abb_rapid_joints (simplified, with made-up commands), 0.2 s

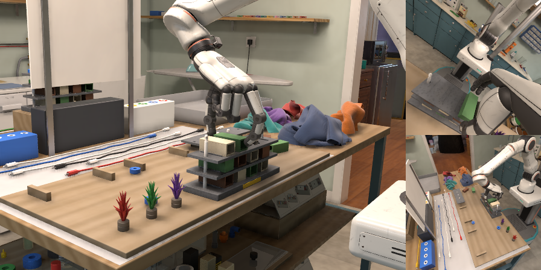R joints -10 29 85 -40 128 143, 518 80 989, 1 1 -100, -100 0 -1, 91, tips 21 10 177, 34 122 178, 9 122 178, -14 57 91, -31 56 80. Torso joints 499. Base. Camera -74 975 1233, 59 -78 -23, -79 -61 3
MoveAbsJ [-9.5,28.8,84.8,-39.7,128.3,143.0], v10, fine, tool0;
g_MoveTo 90.6;
Set_thumb [20.9,10.2,176.8];
Set_index [33.9,122.1,177.9];
Set_middle [9.1,122.2,177.9];
Set_ring [-14.0,56.6,91.1];
Set_little [-30.8,56.0,80.2];
Set_torso [498.7];
Set_base [0.0,0.0,0.0];

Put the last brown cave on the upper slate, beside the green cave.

MoveAbsJ [-9.4,28.8,84.7,-39.8,128.5,142.9], v10, fine, tool0;
g_MoveTo 89.9;
Set_thumb [21.0,10.7,176.8];
Set_index [33.8,122.3,177.9];
Set_middle [9.0,122.4,178.0];
Set_ring [-14.0,56.7,93.5];
Set_little [-30.1,56.0,83.0];
Set_base [-0.1,0.0,0.0];
